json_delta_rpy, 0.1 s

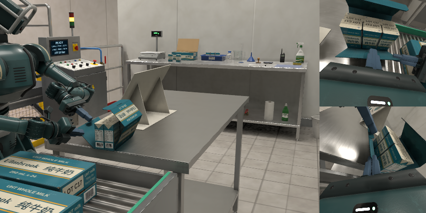R 450 -211 60, 45 84 -31, 69 -11 71, 1. L 455 -116 95, 83 -26 -50, -30 -95 0, 0. Base. Camera 945 -1456 471, -13 96 -23, 99 14 0

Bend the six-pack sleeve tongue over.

{"right": {"grip": 0.00}, "left": {"position": {"x": -2.4, "y": 0.4, "z": 2.6}, "grip": 0.01}}
